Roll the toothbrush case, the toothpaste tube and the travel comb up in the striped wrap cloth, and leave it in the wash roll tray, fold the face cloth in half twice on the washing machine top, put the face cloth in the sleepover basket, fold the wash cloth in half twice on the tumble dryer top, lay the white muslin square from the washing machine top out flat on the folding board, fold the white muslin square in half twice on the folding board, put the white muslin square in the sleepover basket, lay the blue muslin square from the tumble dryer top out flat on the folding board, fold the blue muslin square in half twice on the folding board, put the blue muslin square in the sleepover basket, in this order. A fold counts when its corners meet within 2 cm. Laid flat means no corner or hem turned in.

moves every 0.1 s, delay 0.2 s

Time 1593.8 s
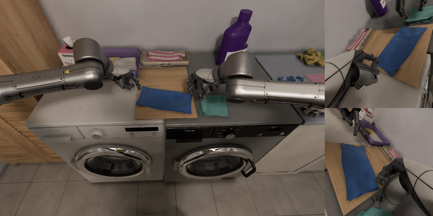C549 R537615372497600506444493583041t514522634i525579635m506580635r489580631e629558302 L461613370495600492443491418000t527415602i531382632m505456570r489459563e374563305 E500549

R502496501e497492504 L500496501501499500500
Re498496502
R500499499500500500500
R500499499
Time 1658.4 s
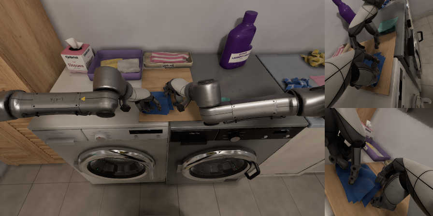C549 R510624371485595526450470581039t514523634i525578635m506579635r489579632e615567313 L482626352496600496421495438000t527414602i531381631m506457570r489459564e379570308 E500549

R497511501 L508508499
R498508499 L505507499
L502504499
hold
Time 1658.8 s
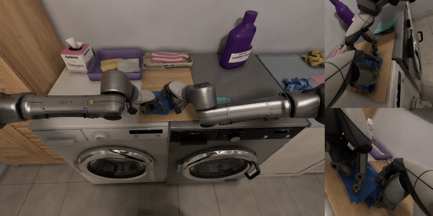C549 R508628372485595526450470581039t514523634i525578635m506579635r489579632e612570314 L486629351496600496421495438000t527414602i531381631m506457570r489459564e383574310 E500549

hold
R500500499
hold
R500501499 L500501499
R500502499 L500502499
R500502499 L500502499
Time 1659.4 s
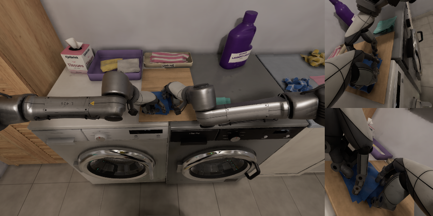C549 R508629372485595526450470581039t514523634i525578635m506579635r489579632e612571314 L486630351496600497421495438000t527414602i531381631m506457570r489459564e384575310 E500549

L500502499
R500501499t500498501
L500501500
hold
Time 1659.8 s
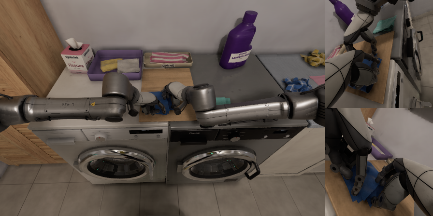C549 R508629372485595526450470581039t514524634i525578635m506579635r489579632e612571314 L486631352496600497421495438000t527414602i531381631m506457570r489459564e384576310 E500549

R500500499 L500501499
hold
Rt500497500
Li500501500
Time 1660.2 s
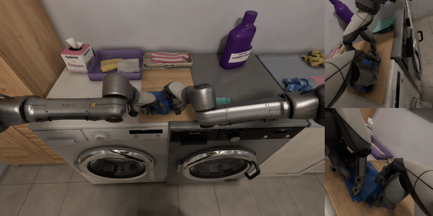C549 R508629372485596526450470581038t514524634i525578635m506579635r489579632e612571314 L486632352496600497421495438000t527414602i531381631m506457570r489459564e384576310 E500549

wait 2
Rt499497500
R500501498
R500500496
R500500495
R500500496 Li499501500
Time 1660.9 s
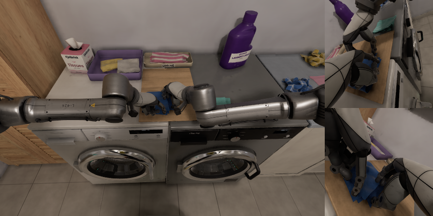C549 R508629372485595526450470581039t514524634i525578635m506579635r489579632e612571314 L486632352496600497421495438000t527414602i531381631m506457570r489459564e384576310 E500549

R500500496t499496501 L500501499
R499500495
R499500495 L499500499i500502501
R499501495
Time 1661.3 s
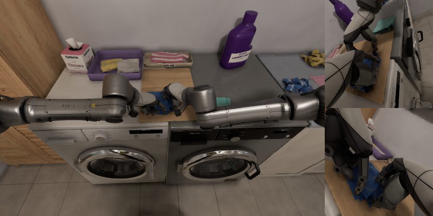C549 R508629370485595526450470581039t514523634i525578635m506579635r489579632e612572313 L487632352496600497421495438000t527414602i531381630m506457570r489459564e384576310 E500549

R500501496
R500500496
R500500495
R500500495
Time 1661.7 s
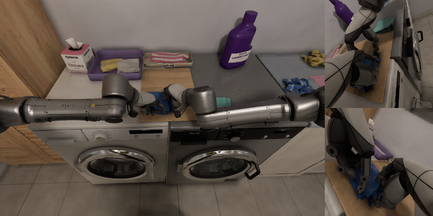C549 R508629369485595526450470581039t514524634i525578635m506579635r489579632e613572313 L486632352496600497421495438000t527414602i531381630m506457570r489459564e384576310 E500549

L500501499i499503502
hold
L500500499
hold
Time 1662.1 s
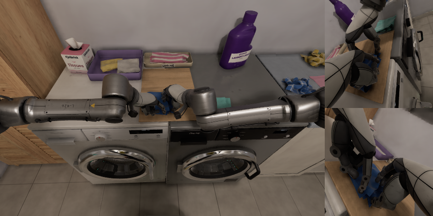C549 R508629368485595526450470581039t514523634i525578635m506579635r489579632e613573313 L486632352497600497421495438000t527414602i531381631m506457570r489459564e384576310 E500549

hold
R500500499t499496500
L501501500i500503500
L502500500
L503500499
L503500499
L503500499
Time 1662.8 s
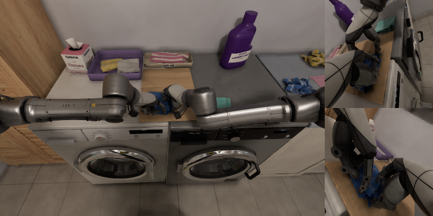C549 R508629368485595526450470581040t514522634i525578635m506579635r489579632e613573313 L487632352497600497421495438000t527414602i531383631m506457570r489459564e384577310 E500549

L502501500i500500501
L502500500i500499500
L503500499
Rt500498500 L503501499i500499499
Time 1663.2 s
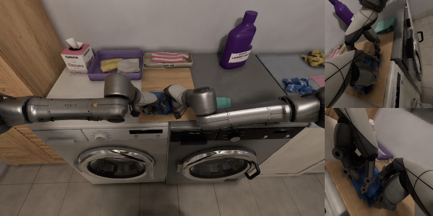C549 R508629368485595526450470581040t514522634i525578635m506579635r489579632e613573313 L488632352497600497421495438000t527414602i531383632m506457570r489459564e385577311 E500549

L503500500
L503500500i501499500
Li501499500
Li501499500
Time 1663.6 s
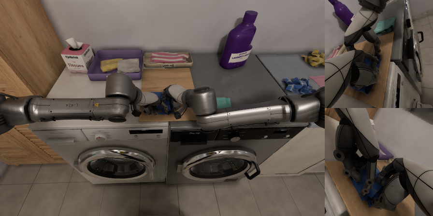C549 R508629368485595526450470581040t514522634i525578635m506579635r489579632e613573313 L489632352496600497421495438000t527414602i531382631m506457570r489459564e386577311 E500549

hold
Rt500498501 Li500499500
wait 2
Rt500499500
Li500501500
hold
R501498499 L500497499
R503493497500501501500 L499492499i500501501
R505489496 L498489501
R508488495t500501500 L496489504
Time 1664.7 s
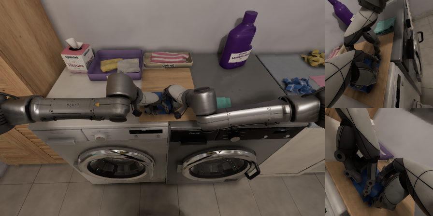C549 R508629368485596526450470582040t514522634i525578635m506579635r489579632e613572313 L489631352496600497421495438000t527414602i531381631m506457570r489459564e386577311 E500549

R509489495 L493490506
R509490496 L492491508
R506493497 L494493506
R503496498
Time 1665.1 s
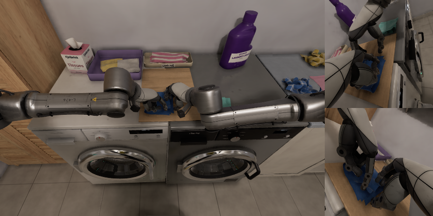C549 R511625366485595526451470582040t514522634i525578635m506579635r489579632e616570311 L488627354496600497421495438000t527414602i531382632m506457570r489459564e385573312 E500549

hold
hold
L500499499
hold
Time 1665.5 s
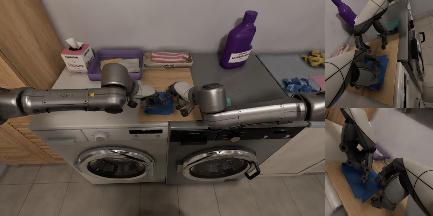C549 R513623365485595526451470582040t514523634i525578635m506579635r489579632e618568310 L486626355496600497421495438000t527414602i531382632m506457570r489459564e384572312 E500549

hold
L499500499
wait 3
L502500494
L503502489
L504503487
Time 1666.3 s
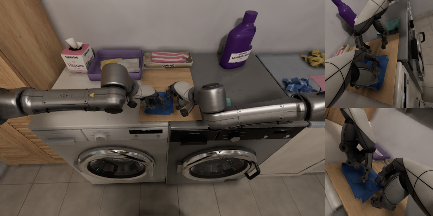C549 R513623365485595526451470582040t514523634i525578635m506579635r489579632e618568310 L486626355496600497421495438000t527414602i531382632m506457570r489459564e384572311 E500549

L504504488
L504507491
L503509494
L501507497
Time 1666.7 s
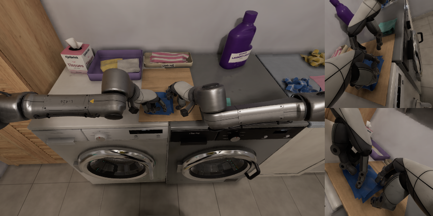C549 R512623365485595526451470582040t514523634i525578635m506579635r489579632e618568310 L488628351496600497421495438000t527414602i531382632m506457570r489459564e384574311 E500549

hold
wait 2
L500499499
L500501499
L500502499
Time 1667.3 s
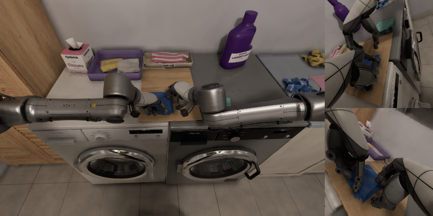C549 R512623365485595526451470582040t514523634i525578635m506579635r489579632e618568310 L488630350496600497421495438000t527414602i531382632m506457570r489459564e385577310 E500549

L500502499
L500502499
hold
Li500500499
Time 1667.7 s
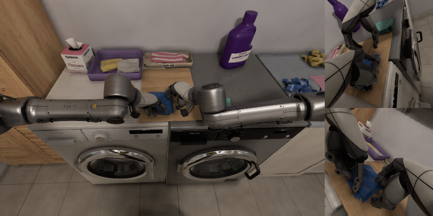C549 R512623365485595526451470582040t514523634i525578635m506579635r489579632e618568310 L488631350496600497421495438000t527414602i531382632m506457570r489459564e385577310 E500549

L500501499
hold
hold
hold
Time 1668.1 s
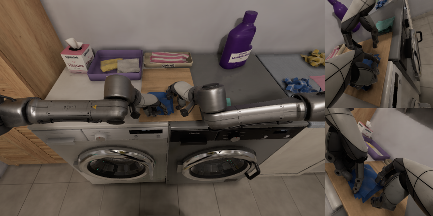C549 R513623365485595526451470582040t514523634i525578635m506579635r489579632e618568310 L488632350496600497421495438000t527414602i531381631m506457570r489459564e385578310 E500549

hold
Li500500501
L502500499
L503500500
L503500500
L503500500i500501500
L503500500
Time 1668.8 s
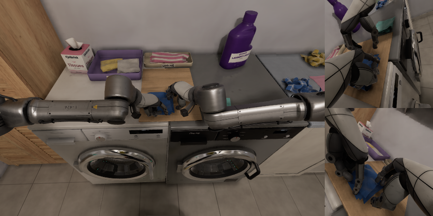C549 R513623365485595526451470582040t514523634i525578635m506579635r489579632e618568310 L489632350496600497421495438000t527414602i531381631m506457570r489459564e385578310 E500549

L503500500
L503500499
L503500499
L503500500
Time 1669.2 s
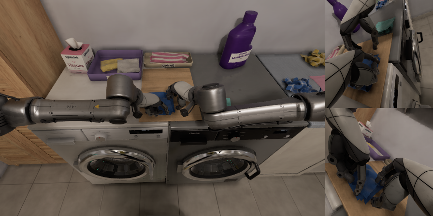C549 R513623365485595526451470582040t514523634i525578635m506579635r489579632e618568310 L490632350496600497421495438000t527414602i531382631m506457570r489459564e386578311 E500549

L502500500
hold
hold
hold
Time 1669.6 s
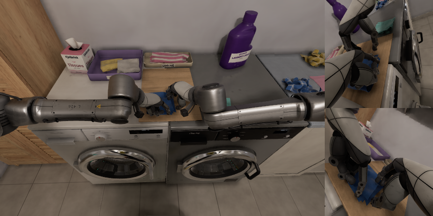C549 R512623365485595526451470582040t514523634i525578635m506579635r489579632e618568310 L491632351496600497421495438000t527414602i531382631m506457570r489459564e387578312 E500549

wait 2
R498501504
R495503509
R493504512501499499500
R494505511
R495508506
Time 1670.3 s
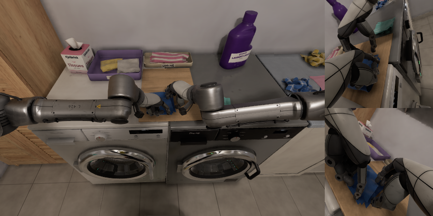C549 R511624368485595526451470582040t514523634i525578635m506579635r489579632e617569311 L491632351496600497421495438000t527414602i531381631m506457570r489459564e387578312 E500549

R497511502e495507502
R498508500
hold
hold
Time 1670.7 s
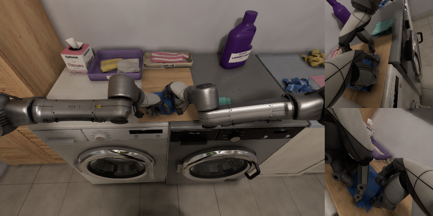C549 R509628371485595526450470581040t514523634i525578635m506579635r489579632e614571312 L491631351496600497421495438000t527414602i531381631m506457570r489459564e387578311 E500549

Li501500500
hold
R500500499
R500501499
R500502499
R500502499
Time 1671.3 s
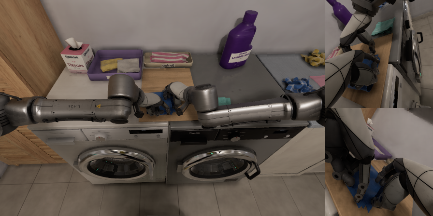C549 R509628371485595526450470581040t514523634i525578635m506579635r489579632e613571313 L491631351496600497421495438000t527414602i531381631m506457570r489459564e387578311 E500549

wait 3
Li500500501
R500500500t500499500
Li499501500
L500501499i499501500
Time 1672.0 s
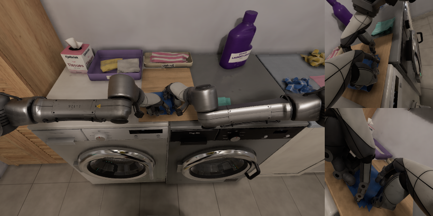C549 R509629371485595526450470581039t514523634i525578635m506579635r489579632e613572313 L491631351496600497421495438000t527414602i532381631m506457570r489459564e387578312 E500549

R500500499 Li499501500
L500500499
Rt500499500 Li500502500
hold
hold
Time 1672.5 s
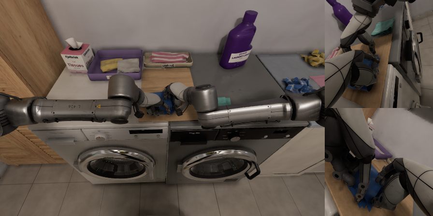C549 R509629371485595526450470581039t514523634i525578635m506579635r489579632e613572313 L491631351497600497421495438000t527414602i531381631m506457570r489459564e387578312 E500549

R500500498
R499500497
R499500496 Li500502501
R498500495t500498501
R499500495
R499500495
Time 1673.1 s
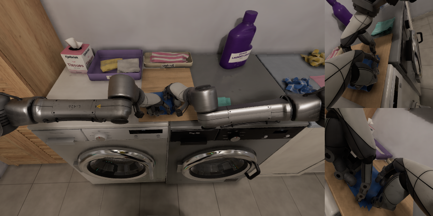C549 R509629370485595526450470581039t514524634i525578635m506579635r489579632e613572312 L491632350496600497421495438000t527414602i531381630m506457570r489459564e387578312 E500549

R499500495t499497500 Li499502501
R498500495 L500501499
R498500495t499496500
R499500495
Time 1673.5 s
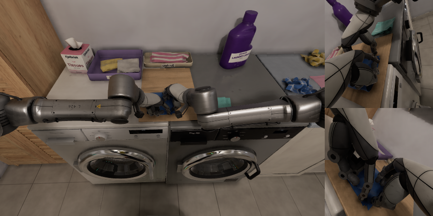C549 R509629369485595526450470581038t514524634i525578635m506579635r489579632e613573312 L491631350496600497421495438000t527414602i531381631m506457570r489459564e387578312 E500549

L499500500i500503501
R500501498
hold
R500500499 L500500499
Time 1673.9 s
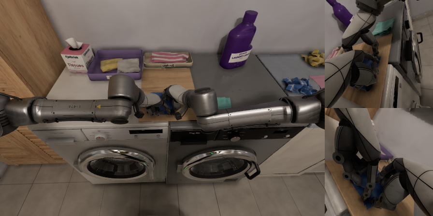C549 R508629367485595526450470581040t514523634i525578635m506579635r489579632e613573312 L491631351497600497421495438000t527414602i531381631m506457570r489459564e387578312 E500549

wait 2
L498496496
L496492493i499502501
L495491490500500501500i500500501
L495492489i500498500
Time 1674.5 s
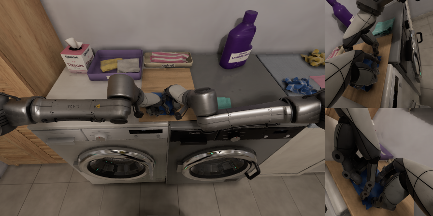C549 R508629367485595526450470581040t514523634i525578635m506579635r489579632e613573312 L490631350496600497421495438000t527414602i531383632m506457570r489459564e387578311 E500549

L493492491i500498499
L491491494i500499499
L490490497
L490490497
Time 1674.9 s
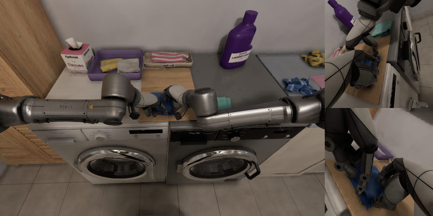C549 R508629367485595526450470581040t514523634i525578635m506579635r489579632e613573312 L488627346496600497421495438000t527414602i531382631m506457570r489459564e384576310 E500549

L489491497
L490491497
L494494498
hold
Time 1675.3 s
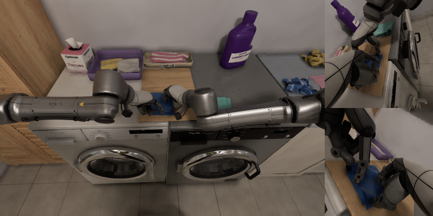C549 R508629367485595526450470581040t514523634i525578635m506579635r489579632e613573312 L483623345496600497421495438000t527414602i531381631m506457570r489459564e380572308 E500549

hold
R501494499500500501500
R503489499
R506488500500500501500t500500501
R508489500t500502500
